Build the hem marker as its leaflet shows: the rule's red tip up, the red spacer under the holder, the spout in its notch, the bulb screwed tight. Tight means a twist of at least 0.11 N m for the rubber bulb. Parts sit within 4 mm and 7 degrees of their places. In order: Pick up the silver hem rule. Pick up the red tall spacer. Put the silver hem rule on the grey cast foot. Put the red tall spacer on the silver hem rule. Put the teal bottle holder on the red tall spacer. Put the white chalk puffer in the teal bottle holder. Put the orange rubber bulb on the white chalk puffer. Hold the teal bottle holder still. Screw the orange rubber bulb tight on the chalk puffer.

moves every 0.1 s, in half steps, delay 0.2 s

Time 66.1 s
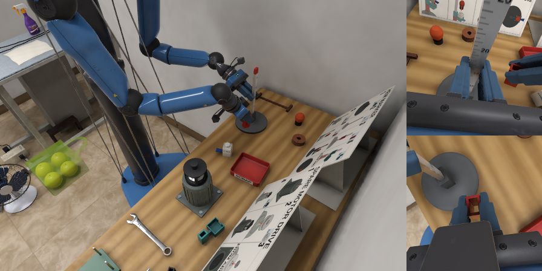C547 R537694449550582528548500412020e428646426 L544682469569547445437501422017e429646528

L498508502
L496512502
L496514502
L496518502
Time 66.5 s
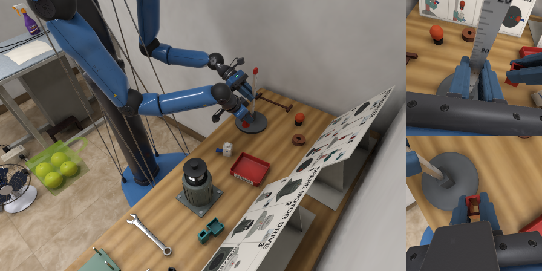C547 R537694449550582528548500412020e428645426 L544682469569546444437500422017e429646528

L498520502
L498522502
hold
hold
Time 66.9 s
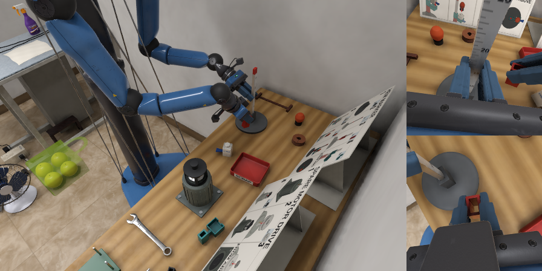C547 R537694449550582528548500412020e428645426 L544682470570545444437501422018e428646528

L498514500
L498508500
L498504498
L498498498
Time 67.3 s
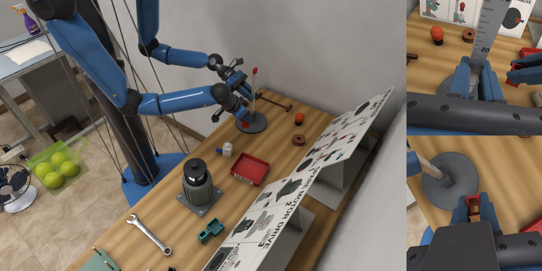C547 R537694449550582528548500412020e428646426 L544682470570545444437501422018e428646528

L498494500
L498492502
hold
hold
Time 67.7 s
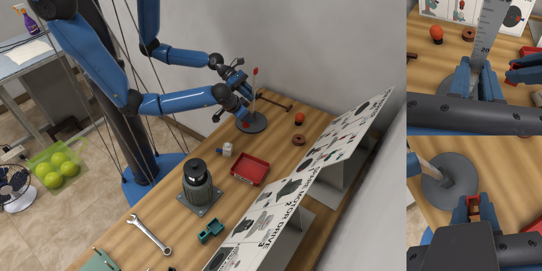C547 R537694449550582528548500412020e428646426 L544682469569547445437501422018e429646528

hold
L500504500
L498506502
hold
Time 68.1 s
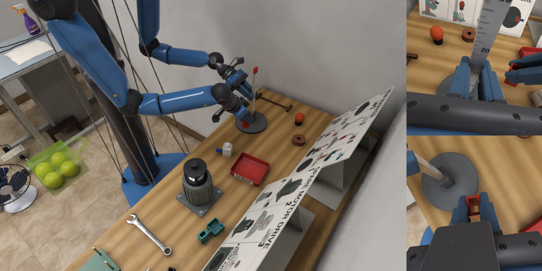C547 R537694449550582528548500412020e428646426 L544682469569547445437501422017e429646528

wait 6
L498502502502500500528
hold
L498500502
hold
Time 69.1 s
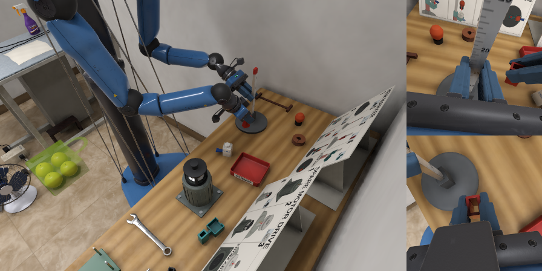C547 R537694449550582528548500412020e428645426 L544682469569546445437501422017e428646528

L500498500500500502500
hold
hold
hold
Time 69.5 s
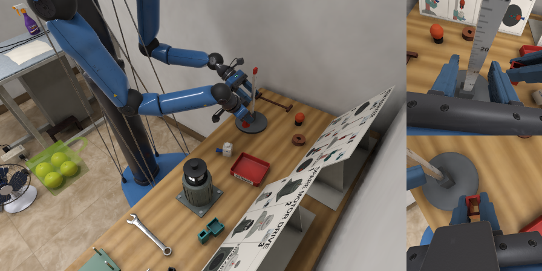C547 R537694449550582528548500412020e428646426 L544682470569547445437501422045e428646528

hold
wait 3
R500484504500498498500 L491492507
R501468506502494496500 L480484516500500498500
R499452510502490496500 L470474521503500494500
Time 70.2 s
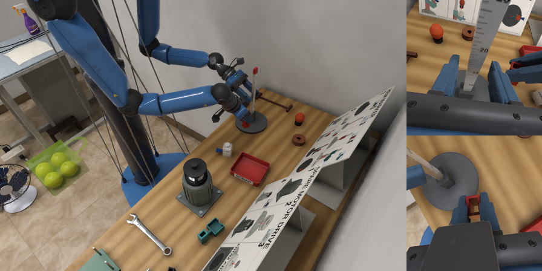C547 R537694449550582528548500412020e428646426 L544682470569547445437500422045e429646528

R495438513505488494500 L463466522507502491500
R495434513505488494500 L468460517510504485500
R497436514505488494500 L477458512512504481500
R498434514505488494500 L483456510515504477500
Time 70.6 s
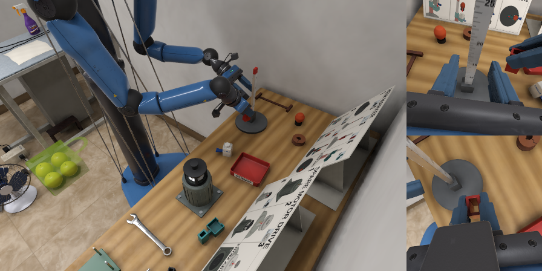C547 R537684451551580533554500416020e427646426 L538677474570546445437505423045e421643530

R500432516505488494500 L483456512515504477500
R500434518504488496500 L481452510513504477500
R498436520504488496500 L481450508513504477500
R498436518505488494500 L481448508513504477500
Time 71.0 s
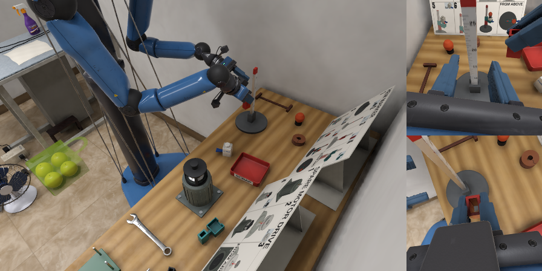C547 R536667455551576541562500422020e430645426 L533666477576539448437525427045e412639534

R498436518505488494500 L481446508513502477500
R500434516504488496500 L481446510515502477500
R500434514504488496500 L479448510514502479500
R498434514505488494500 L483458508510502483500
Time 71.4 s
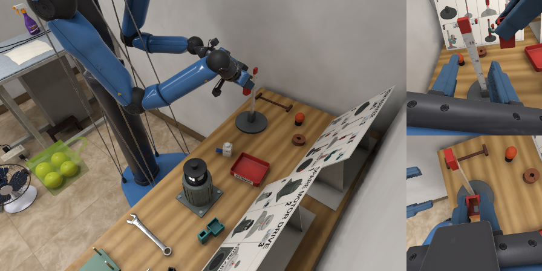C547 R536655458550573547568501427020e433644426 L529656479580531449440541431045e407636537

R496436516505488494500 L487468505505502487500
R504448521504490496500 L494482503
R515460528504492498500 L498496500502500498500
R526476539
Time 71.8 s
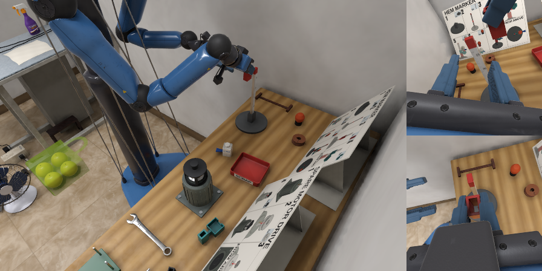C547 R536640462548570554575500434020e439641426 L525646480583524450446554436045e402632541

R531490546
R528498539 L500500502
R521500528
R510500515
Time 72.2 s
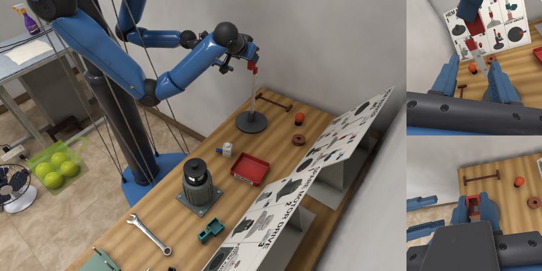C547 R541635470546569557577501436020e447638429 L525646480583524450446555436045e402632541

hold
hold
hold
hold
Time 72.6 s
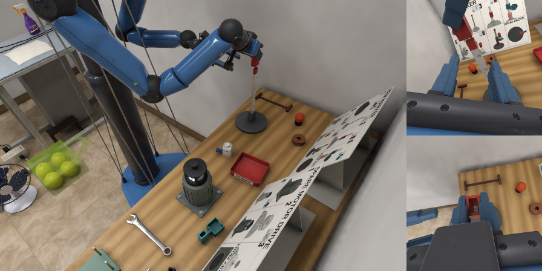C547 R544635474546568557577501436020e449636431 L525646481583524450446555436045e402632541

hold
R500502500
R500504500
R500504500500498500500
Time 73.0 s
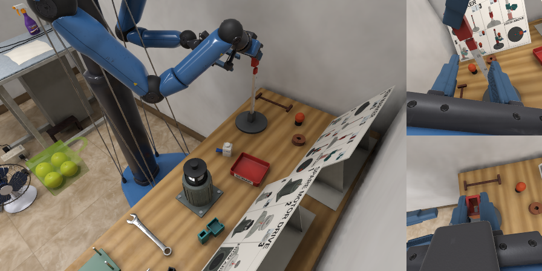C547 R544635474546568557577501436020e449636431 L525646481583524450446555436045e402632541

R500504500
R500504500
R500504500
R500504500
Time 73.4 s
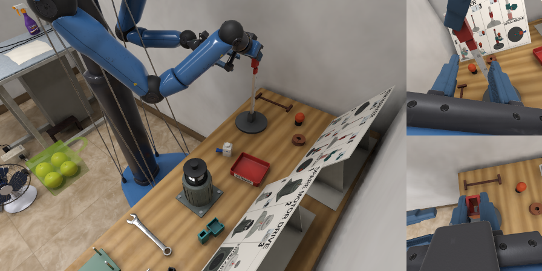C547 R544636474546568557578501437020e449636431 L525646481583524450446555436045e402632541

hold
hold
hold
hold
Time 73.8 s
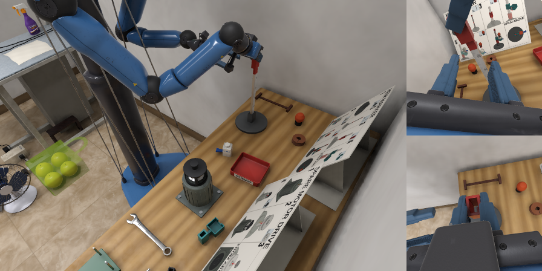C547 R544637474546568557578501437020e448636431 L525646481583524450446555436045e402632541

R500498498
R502498496
hold
R502498498
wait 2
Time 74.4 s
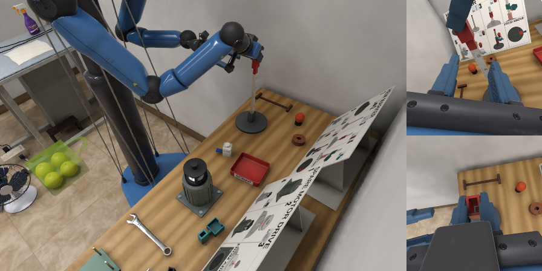C547 R545637473546568557578501437020e449636430 L525646481583524450446555436045e402632541

R500500500
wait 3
R498500500
R496500498
hold
R498500500
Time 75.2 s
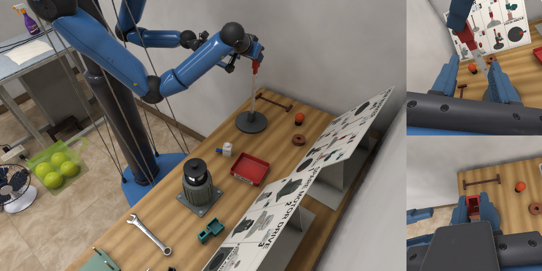C547 R545637473546568557578501437020e449636430 L525646481583524450446555436045e402632541

hold
R498500500
R500502500
R500502498
R500502500
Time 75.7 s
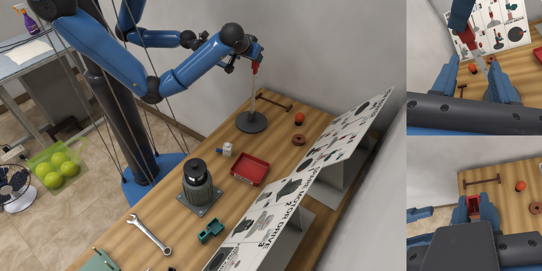C547 R544637473546568557578501437020e448637430 L525646481583524450446555436045e402632541

R500502500
R500502500
hold
hold
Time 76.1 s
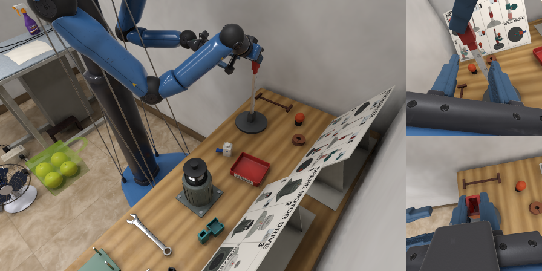C547 R545638473546568557578501437020e448637430 L525646481583524450446555436045e402632541

R500502500
R500506500
R498512502
R498516502
R500520502
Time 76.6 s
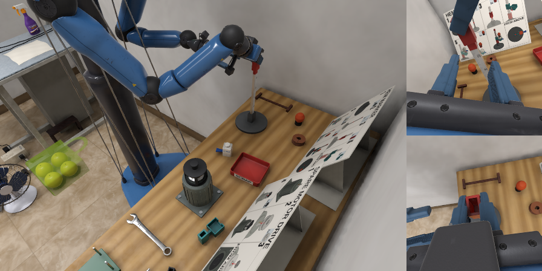C547 R545639473546568557578501437020e448637430 L525646481583524450446555436045e402632541

R500524502
R500530502
R498534500
R498538498
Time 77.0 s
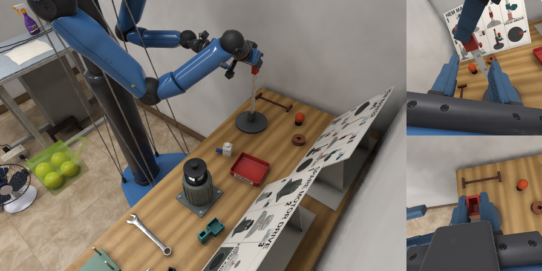C547 R545644473546568557578501437020e446638430 L525646481583524450446555436045e402632541

R498544498
R498546498
R500546500
R500550500
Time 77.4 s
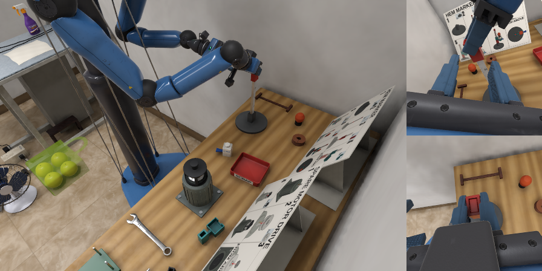C547 R544654473545568557578501437020e442640429 L525646481583524450446555436045e402632541

R500552500
R500548498
R500546496
R500548498
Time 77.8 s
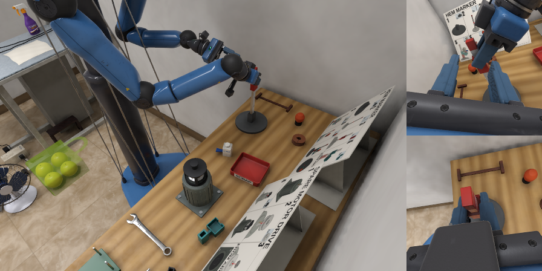C547 R545664473545568557578501437020e440641429 L525646481583524450446555436045e402632541

R500550500
R500548502
R500546502
R500544502
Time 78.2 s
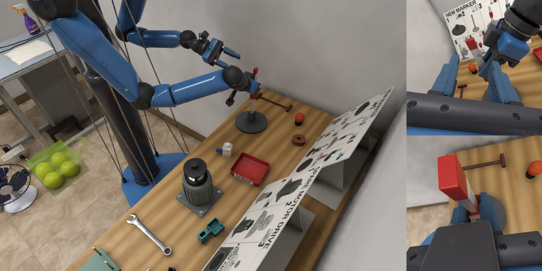C547 R545675473546568557578501437020e439641429 L525646481583524450446555436045e402632541

R498542502
R498538502
R498534502
R500528502
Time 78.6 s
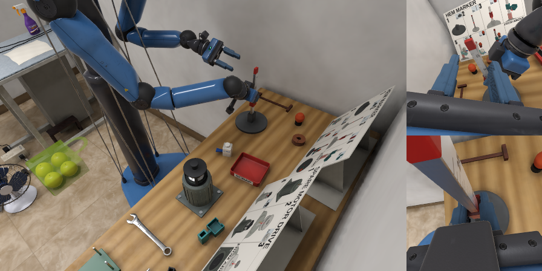C547 R545687473546568557578501437020e439641429 L525646480583524450446555436045e402632541

R498524502
R498520500
R500516500
R500512500500500500500
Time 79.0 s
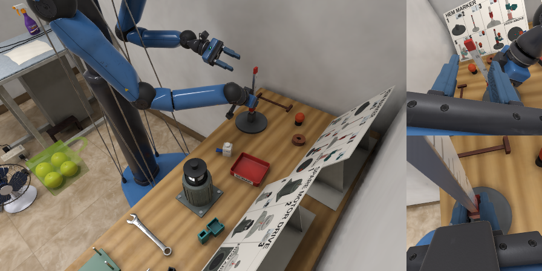C547 R545692473546568557578500437020e439641429 L525646480583524450446555436045e402632541

R500508502
R498504502
R500502502
hold
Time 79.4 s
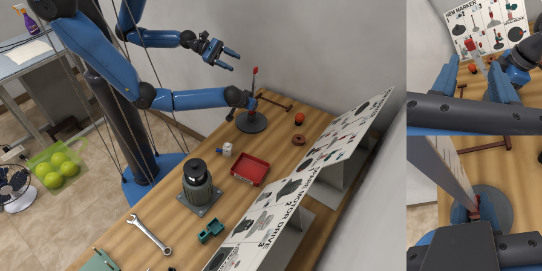C547 R545695473546568557577500437020e439641429 L525646481583524450446555436045e402632541

hold
R500502502500500500523
hold
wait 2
R500500500
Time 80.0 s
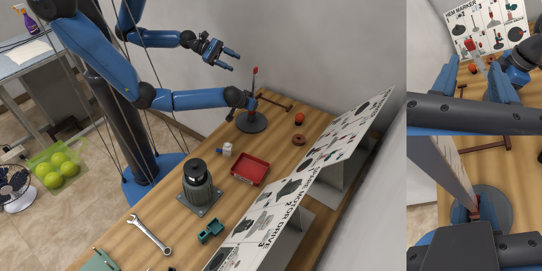C547 R545695473546568556577500437020e439641429 L525646480583524450446555436045e402632541

hold
hold
hold
hold
R491486489
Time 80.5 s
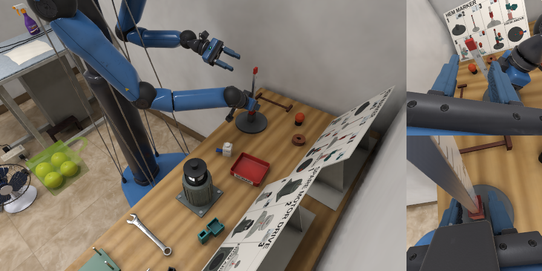C547 R545696473546568557577500437043e439641429 L525646481583524450446555436045e402632541

R482472476
R474460459
R472454445
R479456431500502500500
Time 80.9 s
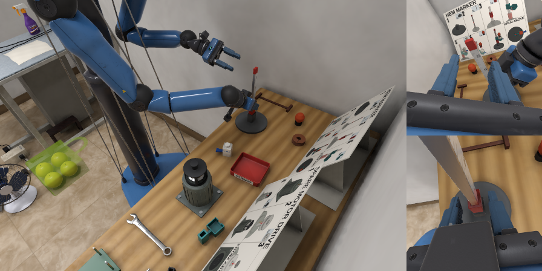C547 R542692470546568557577500437043e436642428 L525646481583524450446555436045e402632541

R492462423
R497466417500502502500
R497466417500502502500 L502500500
R497468417500504500500
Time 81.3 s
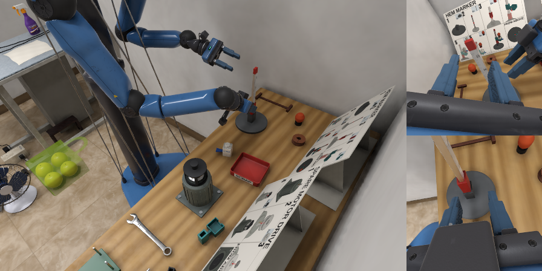C547 R537681451547569556576500435043e430645423 L524646480583524450446555436045e402632541

R497472417
R495470417500502500500
R497466417500502502500
R499466415498504502500
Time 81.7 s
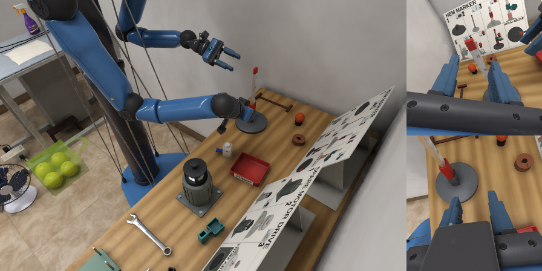C547 R536676435548569555575500434043e430645419 L525646480583524450446555436045e402632541

R499466415
R499466415500502500500
R497470417
R492476421498504500500
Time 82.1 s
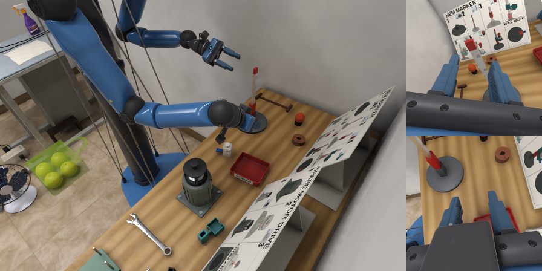C547 R536667414549569553574500432043e434642412 L525646480583524450446555436045e402632541

R486484422
R478496421500502502500
R470506420500502502500
R466512420
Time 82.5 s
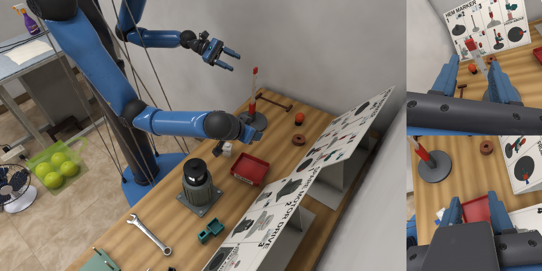C547 R533663398550569552572500431043e436641406 L525646480583524450446555436045e402632541

R465516418498502502500
R462516420498504502500
R462514421
R462518421
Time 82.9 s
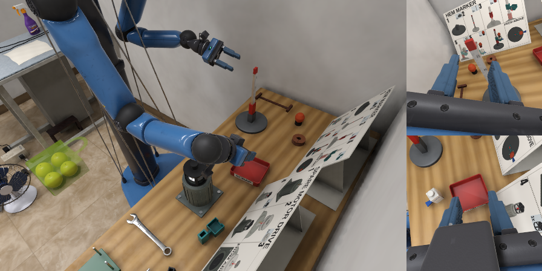C547 R524667377550570551571500429043e434639398 L525646480583524450446555436045e402632541

R458524423498502502500
R451532432500504502500
R444538442
R442538445498502500500
